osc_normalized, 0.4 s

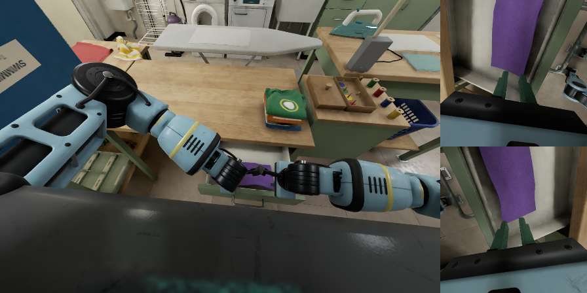R 386 -180 782, 33 1 -94, 94 0 33, 24. L 382 -6 782, 33 -1 -94, -94 -1 -33, 24. Base. Head 6 57. Camera 170 7 1326, 54 5 -84, 10 -100 0

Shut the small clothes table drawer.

[0.029, 0.005, 0.088, 0.003, 0.265, 0.001, 0.57, 0.031, -0.006, 0.087, 0.002, 0.265, -0.002, 0.57, 0.000, 0.000, 0.000, 0.000, 0.000]
